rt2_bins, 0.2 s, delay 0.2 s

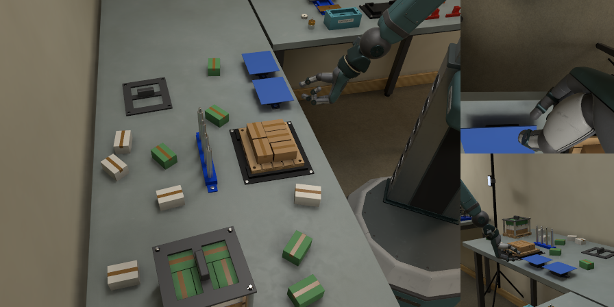R 163 -493 55, -2 -93 -36, 26 34 -90, 9, tips 15 29 124, 15 64 125, 6 44 74. Base. Camera 1102 -330 769, -63 -27 -72, -39 92 -1

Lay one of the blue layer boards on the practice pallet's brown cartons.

0 124 124 124 125 133 132 229 128 128 128 128 128 128 128 128 128 128 128 128
